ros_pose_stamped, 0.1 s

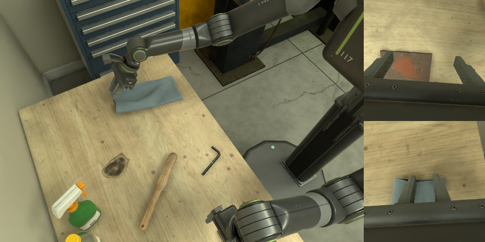R 692 -501 60, 58 -3 -81, -6 -100 0, 30. L 641 140 172, 16 -5 -99, 0 -100 5, 110. Camera 773 162 892, -25 -44 -86, -87 49 0
right_pose: {position: {x: 0.6918, y: -0.5012, z: 0.0603}, orientation: {x: 0.951, y: -0.027, z: 0.308, w: 0.009}}
right_gripper: {position: 0.0296}
left_pose: {position: {x: 0.6415, y: 0.1404, z: 0.1715}, orientation: {x: 0.996, y: -0.001, z: 0.082, w: 0.023}}
left_gripper: {position: 0.1100}

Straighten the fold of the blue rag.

right_pose: {position: {x: 0.6913, y: -0.5024, z: 0.0596}, orientation: {x: 0.952, y: -0.032, z: 0.303, w: 0.008}}
left_pose: {position: {x: 0.6414, y: 0.1404, z: 0.1716}, orientation: {x: 0.996, y: -0.001, z: 0.082, w: 0.023}}
